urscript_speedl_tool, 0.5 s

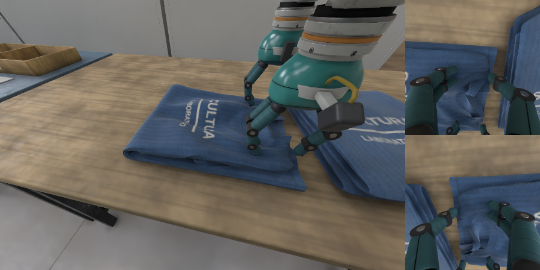R 136 185 157, 5 100 -1, -98 5 20, 55, tips 0 -37 146, 12 35 147, -12 36 146. L 167 184 317, 4 100 -1, 98 -5 -19, 55, tips 0 37 146, 12 -36 147, -12 -36 147. Base. Head 22 45. Camera 226, 0 71 71, 100 0 0

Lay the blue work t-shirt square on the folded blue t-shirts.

speedl(in_tool([0.000, 0.002, 0.026, 0.01, 0.00, 0.00]), a=5) # right
rq_move(143) # right
set_thumb([0.000, 0.000, 0.000]) # right
set_index([0.000, 0.000, 0.000]) # right
set_middle([0.000, 0.000, 0.000]) # right
speedl(in_tool([0.002, 0.000, 0.026, -0.02, 0.00, 0.00]), a=5) # left
rq_move(142) # left
set_thumb([0.000, 0.000, 0.000]) # left
set_index([0.000, 0.000, 0.000]) # left
set_middle([0.000, 0.000, 0.000]) # left
set_base([0.000, 0.000, 0.000])
set_head([0.00, 0.00])
